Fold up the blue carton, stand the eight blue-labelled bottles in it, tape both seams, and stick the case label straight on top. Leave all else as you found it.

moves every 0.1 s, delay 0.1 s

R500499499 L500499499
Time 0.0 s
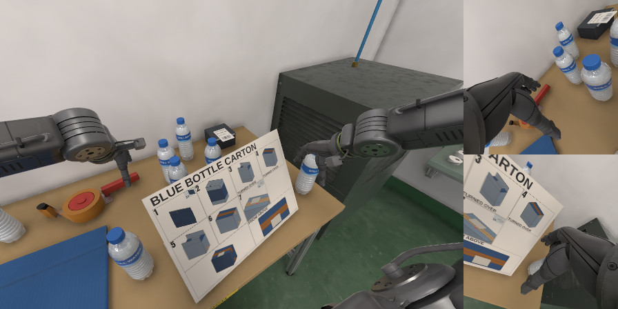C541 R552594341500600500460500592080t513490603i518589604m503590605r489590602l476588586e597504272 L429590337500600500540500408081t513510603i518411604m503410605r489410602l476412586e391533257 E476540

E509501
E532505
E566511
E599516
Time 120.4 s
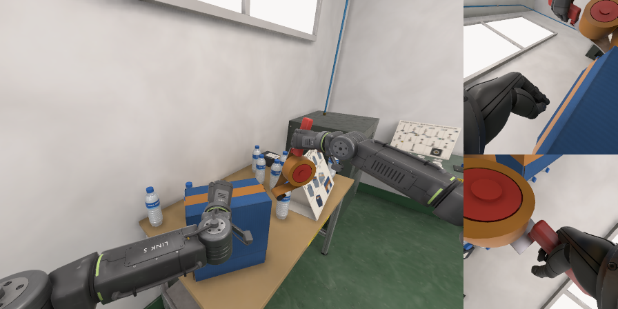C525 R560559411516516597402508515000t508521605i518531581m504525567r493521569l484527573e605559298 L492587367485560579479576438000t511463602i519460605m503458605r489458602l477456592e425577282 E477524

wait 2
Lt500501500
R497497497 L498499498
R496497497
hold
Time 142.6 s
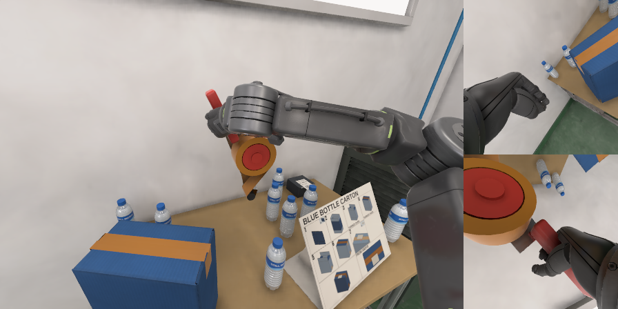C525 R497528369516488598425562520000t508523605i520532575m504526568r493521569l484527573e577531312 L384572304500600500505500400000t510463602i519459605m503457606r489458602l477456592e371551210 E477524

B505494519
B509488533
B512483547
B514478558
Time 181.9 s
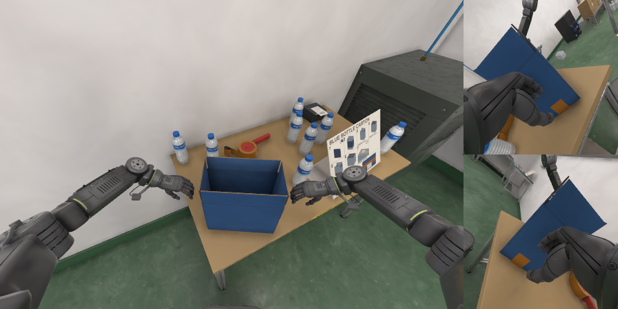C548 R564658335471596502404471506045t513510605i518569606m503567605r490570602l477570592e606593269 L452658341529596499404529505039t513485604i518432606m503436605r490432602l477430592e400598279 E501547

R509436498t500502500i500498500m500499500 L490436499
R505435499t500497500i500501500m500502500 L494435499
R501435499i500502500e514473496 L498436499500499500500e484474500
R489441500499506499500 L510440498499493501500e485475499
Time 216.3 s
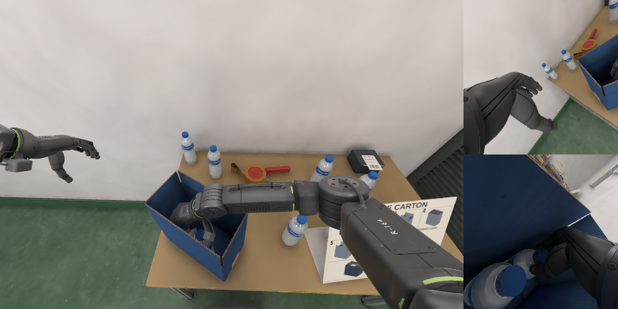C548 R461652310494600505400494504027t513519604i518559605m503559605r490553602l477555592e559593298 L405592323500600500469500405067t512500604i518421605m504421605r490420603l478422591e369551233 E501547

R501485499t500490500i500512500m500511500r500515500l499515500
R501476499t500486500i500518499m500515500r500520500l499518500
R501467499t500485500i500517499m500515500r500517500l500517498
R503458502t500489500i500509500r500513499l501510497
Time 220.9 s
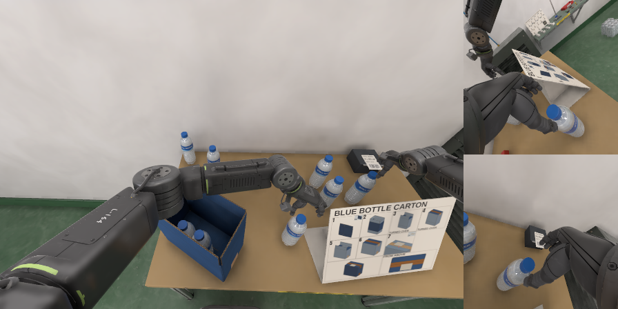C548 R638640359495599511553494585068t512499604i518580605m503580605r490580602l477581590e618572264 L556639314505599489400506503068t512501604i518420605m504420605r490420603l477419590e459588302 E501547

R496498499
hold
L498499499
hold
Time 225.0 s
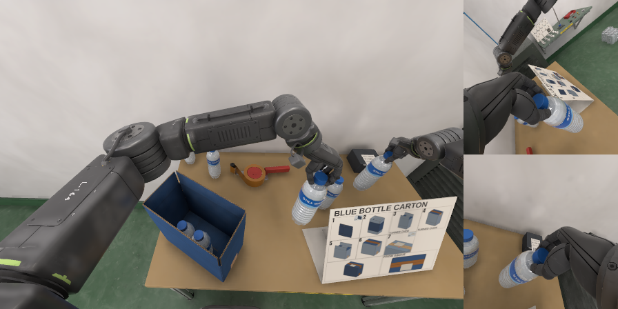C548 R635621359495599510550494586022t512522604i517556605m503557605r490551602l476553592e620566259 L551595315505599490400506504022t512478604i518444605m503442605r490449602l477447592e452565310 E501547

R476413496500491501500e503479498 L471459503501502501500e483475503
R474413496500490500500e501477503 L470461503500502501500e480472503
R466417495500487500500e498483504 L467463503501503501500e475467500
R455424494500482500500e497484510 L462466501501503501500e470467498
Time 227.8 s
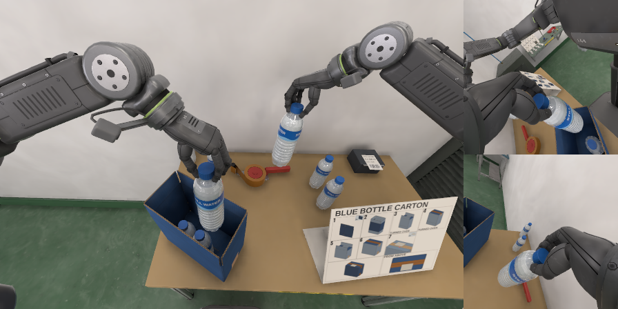C548 R540571351488599497428494569022t512522604i517556605m503557605r490551602l476553592e607555284 L487571301504599489402506517022t513478604i518444605m504443605r490449602l477447592e395551292 E501547

hold
L501512498
L503526498500501500500
L503540496
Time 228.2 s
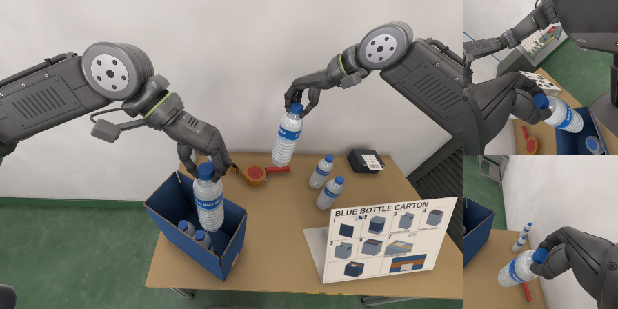C548 R540571351488599497428494569022t512522604i517556605m503557605r490551602l476553592e607555284 L487571301504599489402506517022t513478604i518444605m504443605r490449602l477447592e395551292 E501547

L502546493t501481494m500509496
L501549489e494522494
Rt501518495i500489497m501490496 L500549485e495522493
L500549484e493522492
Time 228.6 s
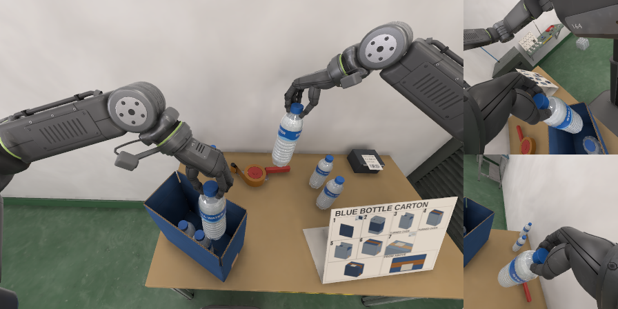C548 R540571351488599497428494569022t512522604i517556605m503557605r490551602l476553592e607555283 L488586299504599488402506518022t513478604i518444605m503443605r490449602l477447592e394558291 E501547

L500550484t502479494i499513496e494523492
L499553487e496524492
L499556490e497525492
L498558491e499526492
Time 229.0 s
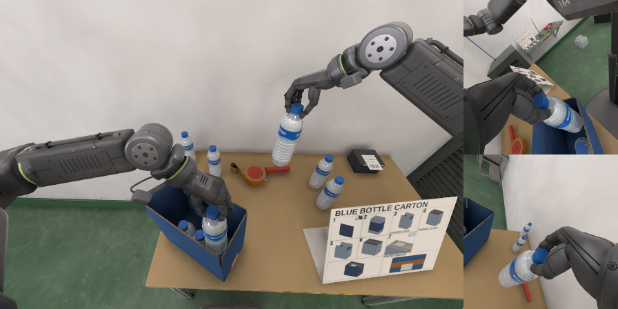C548 R540571351488599497428494569022t512521604i517556605m504557605r490551602l476553592e607555284 L488604295504599488402506518022t512478604i518444605m503443605r490449602l477447592e392566289 E501547

L498559492e500526492
L497560493e502527492
L498561493e504528492
L498560494e505526493
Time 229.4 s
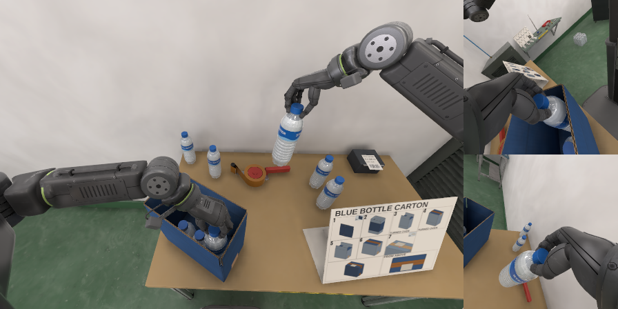C548 R540571351488599497428494569022t512521604i517556605m504557605r490551602l476553592e607555284 L487624293504599488402506518022t512478604i518444605m503443605r490449602l477447592e392575286 E501547

L499555495e506524494
L499543496e506519496
L499532497e505514497
L499522498e505510499
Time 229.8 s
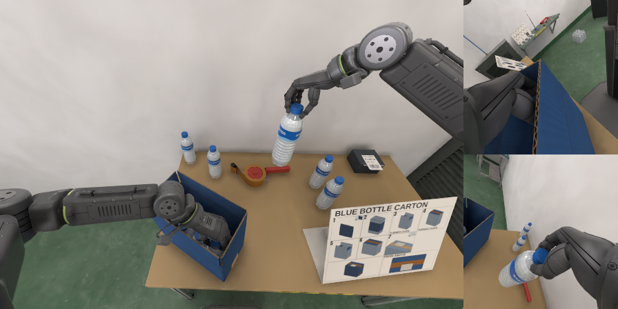C548 R540571351488599497428494569022t512521604i517556605m504557605r490551602l476553592e607555284 L487643292504599488402506518022t512478604i518444605m503443605r490449602l477447592e394583283 E501547

L499517498e504508499
L499511498e503505500
Le502502500
hold
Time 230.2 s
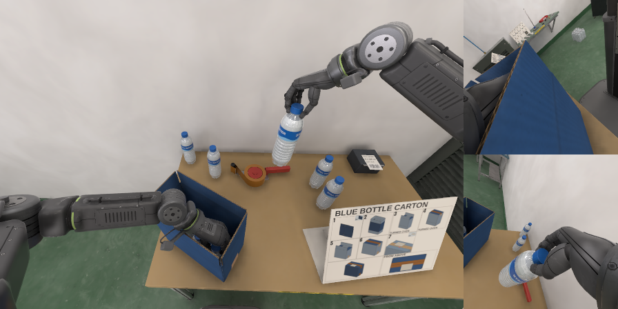C548 R540571351488599497428494569022t512521604i517556605m504557605r490551602l476553592e607555284 L487650292504599488402506518022t512478604i518444605m503443605r490449602l477447592e395586283 E501547

hold
hold
hold
L500502499t501489497i500506498m501505498
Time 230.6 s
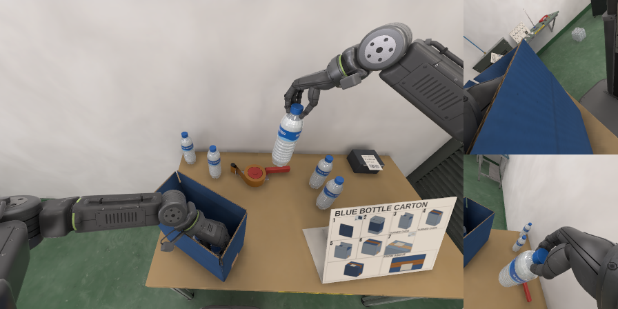C548 R540571351488599497428494569022t512521604i517556605m504557605r490551602l476553592e607556284 L487651292504599489402506518022t512478604i518444605m503442605r490449602l477447592e395587283 E501547

Lt500501500i500501500m500501500
Rt503519494i500490497 Li500499500m500499500r500499500l500499500
Lt500501500i500499500m500498500r500498500l500498500
Lt500501500i500498500m500497500r500497500l500497500
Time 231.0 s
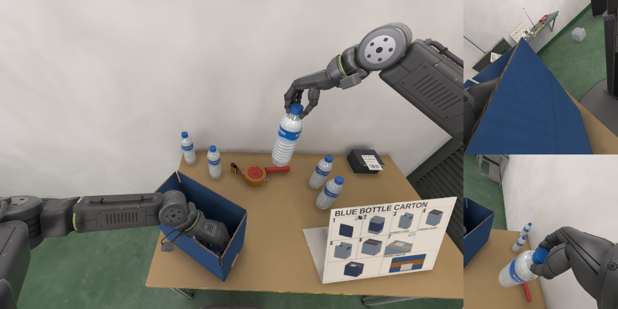C548 R540571351488599497428494569022t512521604i518556605m504557605r490551602l476553592e607556284 L487651292504599488402506518026t513480605i518442606m503442605r490448602l477447592e395587283 E501547

L500499499t500502500i500498500m500497500r500496500l500496500
Rt502520494i499489497 L500494499t500506500i499494500m500493501r500491500l500491500
L500487499i499494500m500492501r500491500l500490500
L500477499t500503500i499495499m500492500r500493500
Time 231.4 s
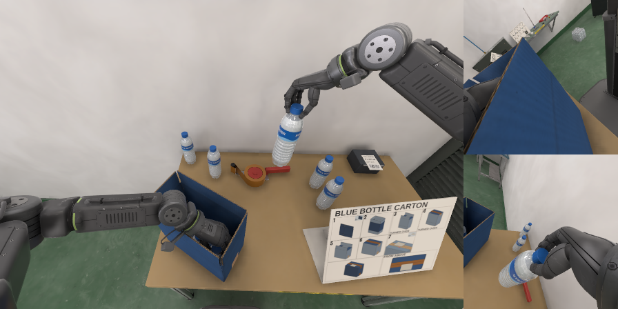C548 R540571351488599497428494569022t513522604i518556605m504557605r490551602l476553592e607555284 L487651292504599488402506518034t513484605i518437606m503438605r490441602l477439592e395587283 E501547

L500469499i500499500m500493500
L501459502i500501500
Rt502518494 L501452505t500499500
L500446509
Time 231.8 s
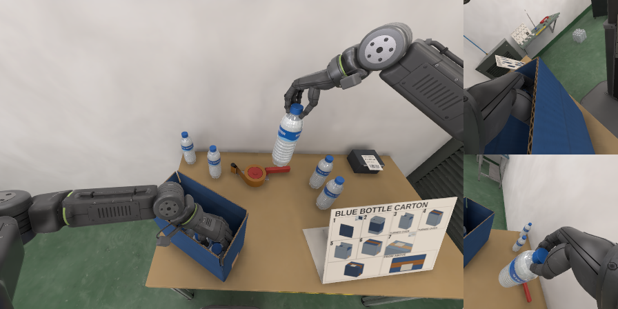C548 R540571351488599497428494569022t513522604i518556606m504557605r490551602l476553592e607555284 L487640292504599489402506517040t513486604i517435605m503431605r490436602l477434592e393583283 E501547

R499498498t502518495i499490497 L498443511500500500500m500501500e496472509
R496498497 L493440514500497501500m500505500
R490497495 L486440518501493502500m500506500
R477497491500501500500 L469453526501484505500
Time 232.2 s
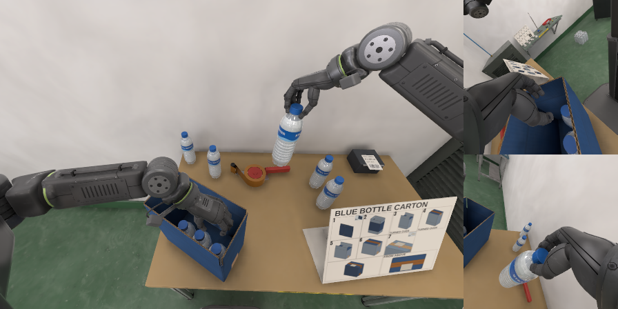C548 R539571351488599497428494569022t513521604i517556605m504557605r490551602l476553592e607555284 L486622297504599489401505516038t513485604i517436605m503433605r490436602l477434592e391574285 E501547

R463497486500502500500 L452468535502476507500
R447498480500504500500 L439479539503469508500
R435498476500504500500e475492522 L433484539503467508500
R426498473500505500500 L434485534503468507500
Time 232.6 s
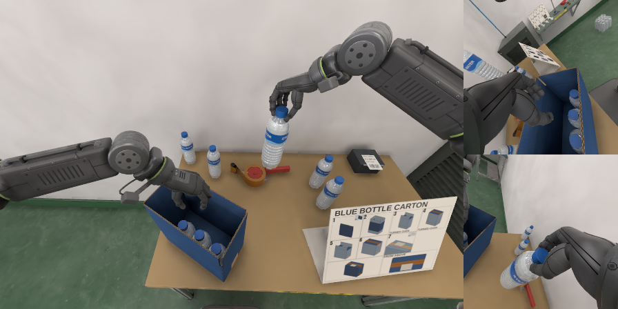C548 R527571347488599497430494571022t513521604i517556605m504557605r490551602l476553592e604555287 L471611308499600492401498489036t513485604i517436605m503436605r490436602l477434592e383565279 E501547

R423497471500505500500e463484528 L438485529503469506500
R422498471500505501500e455478529 L442484523503471505500
R422497470501505501500e449475528 L443484519503471504500
R422498470501505501500e444469525 L444483515503472503500
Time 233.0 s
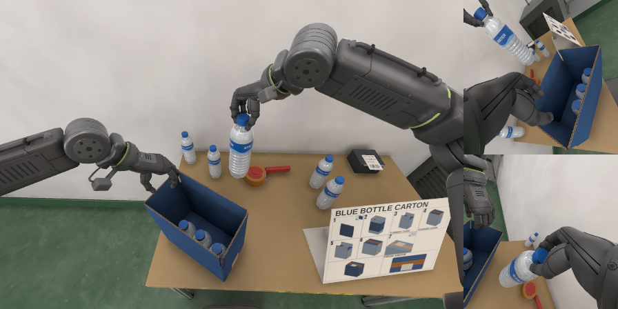C548 R502571338489599497434494575022t513521604i517556605m504557605r490551602l476553592e593550296 L451606318495600493411493456036t513485604i517436605m503436605r490436602l477434592e376560265 E501547

R422498470501505501500e438470522 L442483512503472502500
R423498470500505501500e432467517 L439481509503470501500
R425498472500505500500t501517495i500490497m500491496e432468511 L435479506504468500500
R434498475500504500500e435474506 L433478502504467499500
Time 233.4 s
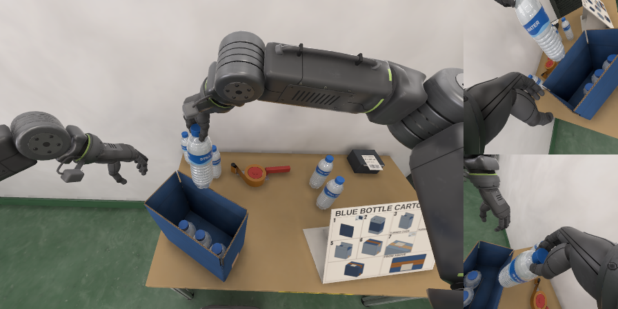C548 R476571329488599498439494579022t513521604i517556605m504557605r490551602l476553592e574540304 L431600323496600495430493429036t513485604i517436605m503436605r490436602l477434592e371556252 E501547

R445498478500504501500e444478501 L434478498505467498500
R459497483501503501500t501518495e457480497 L443481495504471498500
R472497488e468484496 L455484495503477498500
R485497493t501519494 L472490496502485499500
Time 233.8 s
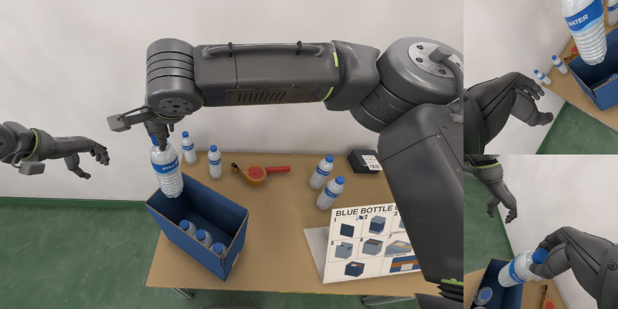C548 R458571323489599499442494581022t513521604i518556605m503556605r490551602l476553592e555532305 L410594324500600499460499408036t513485604i517436605m503436605r490436602l477434592e370553237 E501547

R494497497500501501500
R499498498
hold
Rt501520494i499489497
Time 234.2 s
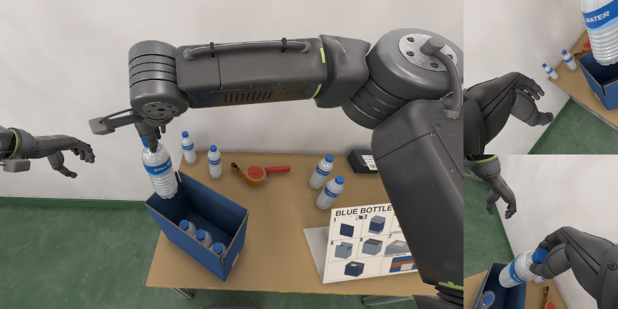C548 R455571322488599499443494582022t513521604i518556605m503557605r490551602l476553592e550529305 L405592323501600500469500405036t513485604i517436605m503436605r490436602l477434592e369552232 E501547

hold
hold
hold
R503498499t501519494 L503498499
R504498500 L504498499
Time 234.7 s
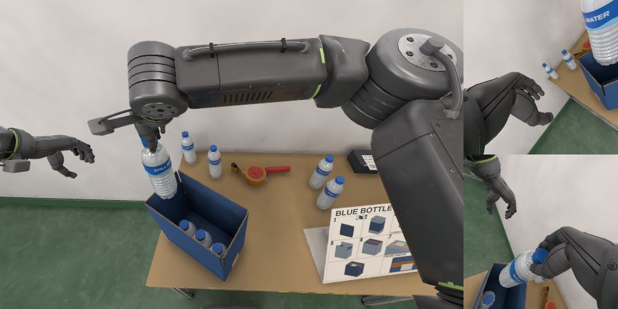C548 R455571322488599499443494582022t513521604i517556606m503557605r490551602l476553592e550529305 L405592323501600500469500405036t513485604i517436605m503436605r490436602l477434592e370552232 E501547

L504498499
Rt501518495i500490497
hold
hold
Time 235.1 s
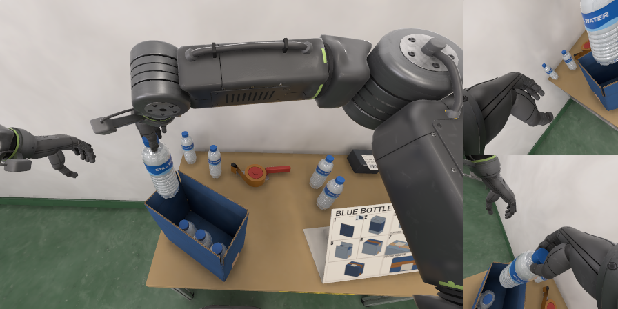C548 R455571322488599499443494582022t512521604i517556606m503557605r490551602l476553592e551529305 L405592323500600500469500405036t513485604i517436605m503436605r490436602l477434592e369552232 E501547

R499511497
R496524496
R494539495
R493545495
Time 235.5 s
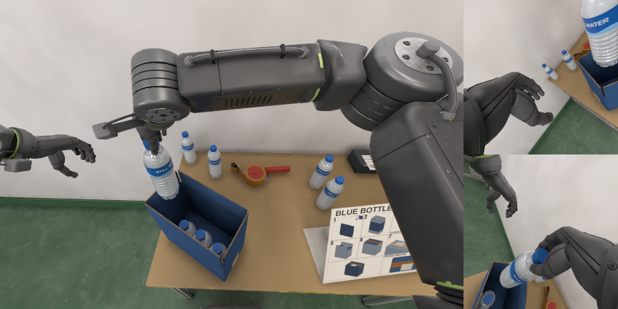C548 R454574322488599499443494582022t512521604i518556605m503557605r490551602l476553592e550531305 L405592323500600500469500405036t513485604i517436605m503436605r490436602l477434592e369552232 E501547

R492549494e486523505
R490549493e485527505
R490550493e485537505
R490551493e488553505
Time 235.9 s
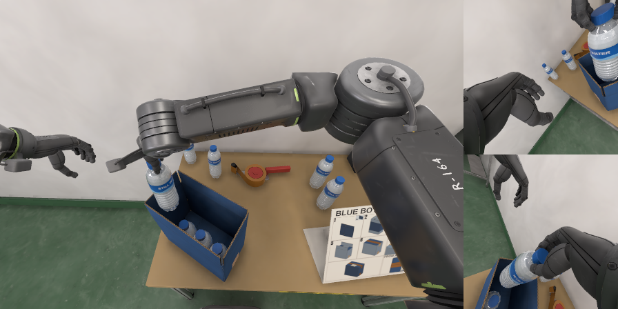C548 R451590321488599499443494582022t512521604i518556605m503557605r490551602l476553592e546539307 L405592323500600500469500405036t513485604i517436605m503436605r490436602l477434592e370552232 E501547

R493554495e490567502
R496556495e495574498
R498558496e499578492
R500560496e498576486
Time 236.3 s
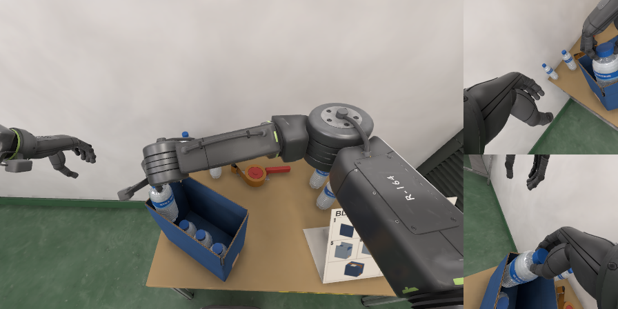C548 R448608319488599499443494582022t512521604i518556605m503557605r490551602l476553592e543559308 L406592323500600500469500405036t513485604i517436605m503436605r490436602l477434592e370552232 E501547

R500561496e499572481
R500563497e499569475
R500561497e498560474
R501556497e497552473
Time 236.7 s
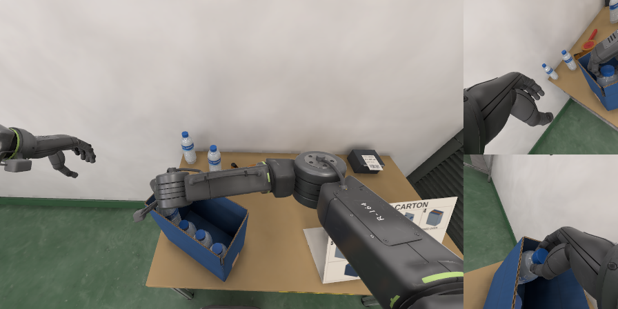C548 R447629319488599499443494582022t512521604i518556605m503557605r490551602l476553592e543583303 L406592323500600500469500405036t513485604i517436605m503436605r490436602l477434592e369552232 E501547

R501545498e497537478
R502533498
R502523499
R501517499e497513491
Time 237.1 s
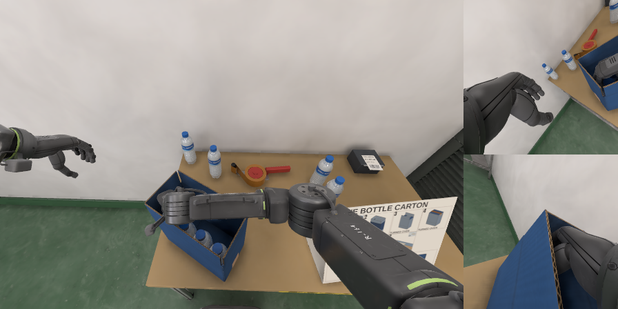C548 R447646318488599499443494582022t512521604i518556605m503557605r490551602l476553592e542597295 L405592323500600500469500405036t513485604i517436605m503436605r490436602l477434592e370552232 E501547

R501511499
hold
hold
hold
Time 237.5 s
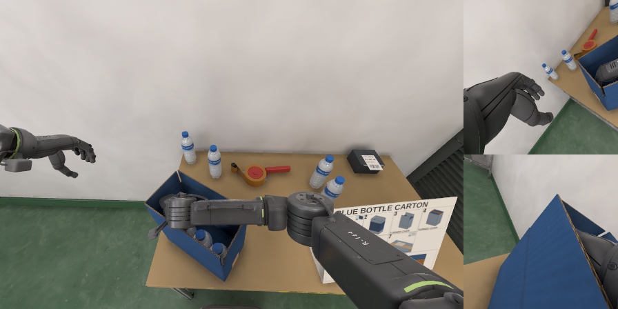C548 R447650318488599499443494582022t512521604i518556605m503557605r490551602l476553592e542600293 L406592323500600500469500405036t513485604i517436605m503436605r490436602l477434592e370552232 E501547

R502501499t501514496i499492498m501494498 Lt500503500i500498500m500497500r500497500l500497500
Rt500505499i500497499m500498499 Lt500509500i500492500m500492500r500491500l500492500
R501501499t500499500i500501500m500501500r500501500 Lt500514500i500487500m500487500r500486500l500490499
Rt500499500i500501500m500501500r500502500l500502500 Lt500513500i500487500m500487500r500487500l500491498
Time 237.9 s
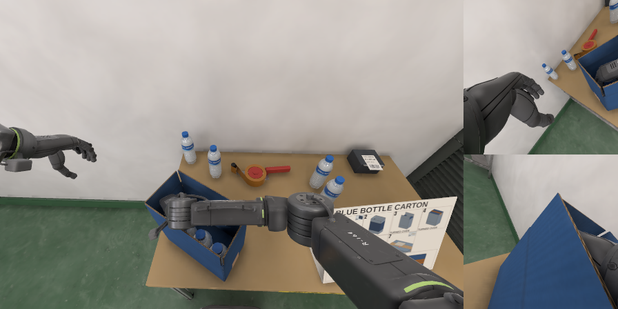C548 R447651318488599499443494582023t512520604i518556606m503557605r490551602l476553592e542601293 L405592323500600500469500405047t513490605i517431606m503431605r490430603l477428592e369552232 E501547

R501500499t500498500i500502500m500502500r500503500l500503500
R501499499t500498500i500502500m500502500r500503500l500504500 Ll500497499
R501493499t500494500i500506500m500506500r500507500l500507500
R501486499t500495500i500507499m500506500r500510500l500510500 Ll500499500
